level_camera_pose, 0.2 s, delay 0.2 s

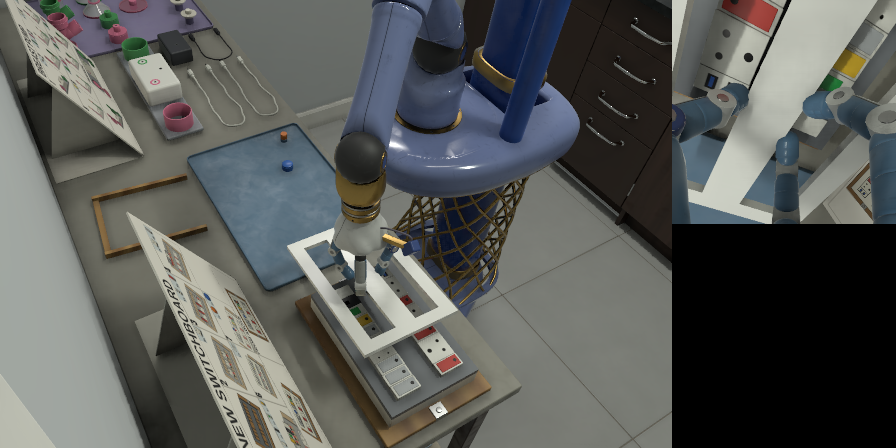R 81 820 624, 8 99 -9, -89 3 -46, 37, tips 0 -35 147, 21 11 144, -16 12 145. Base. Camera 927, 3 74 67, 100 -5 0
R520705406508599491411503454037t500500500i500500500m500500500 B500500500

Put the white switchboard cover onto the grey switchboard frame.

R527706394508599490411503454022t500522492i500491498m503484495
